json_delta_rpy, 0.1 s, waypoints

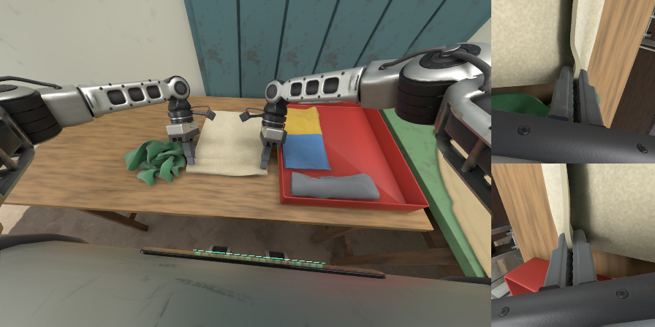R 388 -28 829, -59 11 -80, 81 7 -58, 3. L 381 204 829, -58 -15 -80, -81 2 59, 4. Base. Head 5 58. Camera 109 6 1269, 53 5 -85, 9 -100 0

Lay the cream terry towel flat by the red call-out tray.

{"right": {"position": {"x": -0.8, "y": 0.6, "z": 0.1}, "rotation": {"roll": 0.1, "pitch": -0.6, "yaw": 0.0}, "grip": 0.16}, "left": {"position": {"x": 0.0, "y": -0.3, "z": 0.3}, "rotation": {"roll": 0.3, "pitch": -0.7, "yaw": -0.1}, "grip": 0.07}, "base": {"forward": 0.3, "left": -0.2, "turn_left": 0.0}, "head": {"pan": -0.5, "tilt": 0.0}}
